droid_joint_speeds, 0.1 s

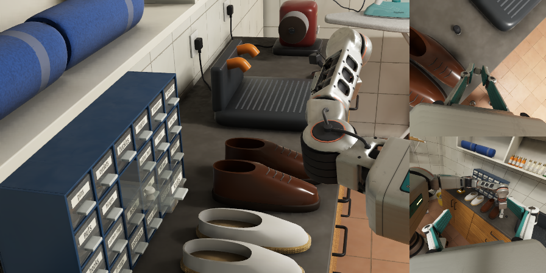R joints 81 49 -19 128 -87 79 -41, 394 -114 429, 19 95 -26, 90 -6 43, 144. L joints 97 26 -75 79 -142 105 7, 742 160 115, 40 -7 -91, -19 -98 0, 22. Torso joints 228. Camera -244 1010 749, 79 -41 -45, -49 -87 -6

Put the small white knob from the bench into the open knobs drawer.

[0.01, 0.00, 0.00, 0.01, 0.00, 0.00, 0.02, 0.00, 0.17, 0.25, -0.01, 0.24, -0.03, 0.21, 0.14, 0.91, 0.000]
